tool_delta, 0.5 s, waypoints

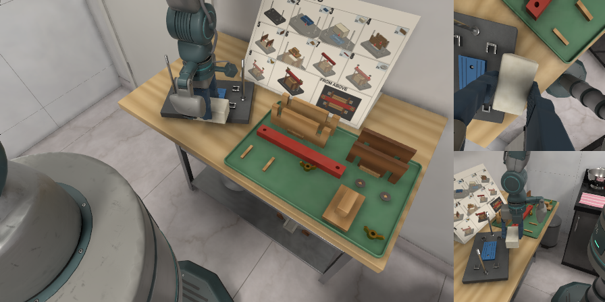R -81 520 519, 0 100 -1, -23 0 -97, 54. Camera 1412, -4 80 60, 100 5 0

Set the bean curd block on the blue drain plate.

R469428505501500499496
